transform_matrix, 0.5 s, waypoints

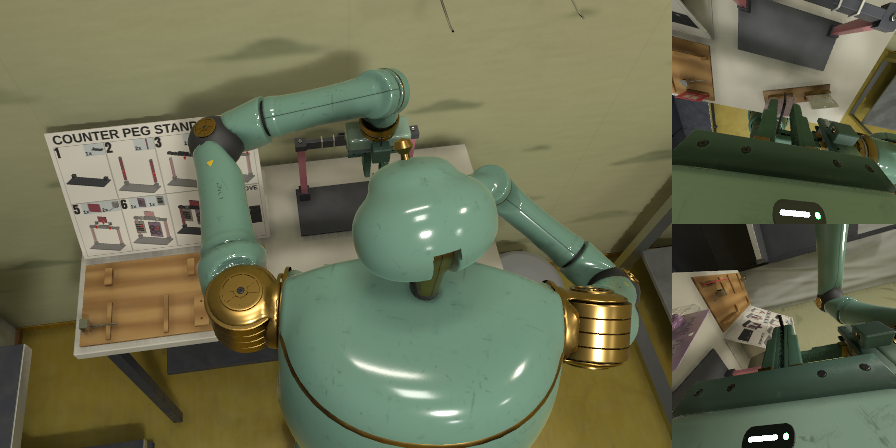R 356 38 256, -19 98 0, 0 0 100, 3. L 416 61 275, 0 0 -100, 20 -98 0, 18. Base. Camera -277 90 1232, 51 3 -86, 6 -100 0
right matrix: -0.981 -0.003 -0.194 0.356 -0.194 0.000 0.981 0.038 -0.003 1.000 0.000 0.256; gripper: 0.003
left matrix: 0.981 0.195 -0.004 0.416 0.195 -0.981 0.003 0.061 -0.003 -0.004 -1.000 0.275; gripper: 0.018
base: 0.000 0.000 0.000

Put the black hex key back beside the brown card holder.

right matrix: -0.981 -0.003 -0.194 0.356 -0.194 -0.001 0.981 0.038 -0.003 1.000 0.000 0.256; gripper: 0.000
left matrix: 0.981 0.195 0.007 0.415 0.195 -0.981 -0.002 0.060 0.006 0.003 -1.000 0.252
